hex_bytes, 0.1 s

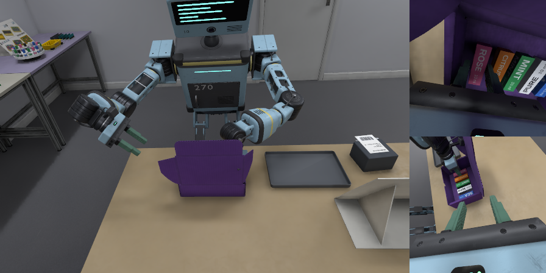R -254 533 680, 73 68 -12, -20 5 -98, 49. L 63 755 734, 0 100 0, -100 0 5, 32. Base. Camera 782, -4 60 80, 100 6 0

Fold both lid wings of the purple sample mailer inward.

8008008008008008008D88008016EB7FE7FF80DB55800800800
